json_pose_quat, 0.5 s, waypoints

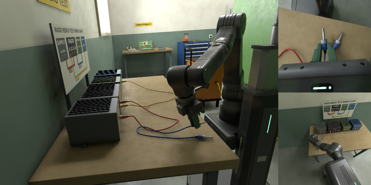R -260 373 49, 10 -33 -94, -96 -29 0, 15. Base. Camera -857 632 414, 94 -6 -33, -9 -99 -6
{"arm": {"position": [-0.260, 0.373, 0.049], "rotation": [0.104, 0.790, -0.588, 0.140], "gripper": 0.015}, "base": [0.000, 0.000, 0.000]}

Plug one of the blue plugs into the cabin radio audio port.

{"arm": {"position": [-0.249, 0.392, 0.115], "rotation": [0.121, 0.709, -0.683, 0.126], "gripper": 0.000}}
